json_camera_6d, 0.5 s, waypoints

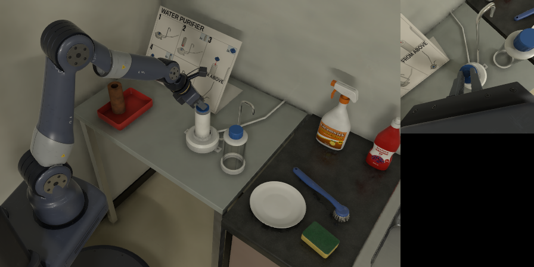R 4 -101 1371, 48 38 79, 48 64 -60, 16. Camera 1109, 1 -69 -72
{"arm": {"position": [0.004, -0.101, 1.371], "rotation": [0.736, -0.665, -0.128, 0.476, 0.641, -0.602], "gripper": 0.016}}

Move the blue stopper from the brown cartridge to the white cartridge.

{"arm": {"position": [0.004, -0.095, 1.377], "rotation": [0.735, -0.666, -0.127, 0.476, 0.641, -0.602], "gripper": 0.000}}
